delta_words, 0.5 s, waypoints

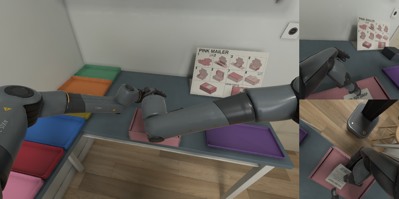R 48 507 393, 15 60 78, -11 80 -59, 14, tips 14 21 123, 24 52 124, 6 51 125, -13 47 121. L 65 509 549, 70 71 -13, -18 0 -98, 96, tips 17 11 122, 29 -105 124, 6 -105 125, -18 -105 121. Base. Head 9 41. Camera 1395, 0 66 75, 100 0 0

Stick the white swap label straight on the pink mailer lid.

R down 2 away 6 tipnear 2 ccw 1 open 1t500500500i500500499m500500500r500500500 L down 8 near 4 tipaway 0t500500500i500500500m500500500r500500500 B500500500 E500500
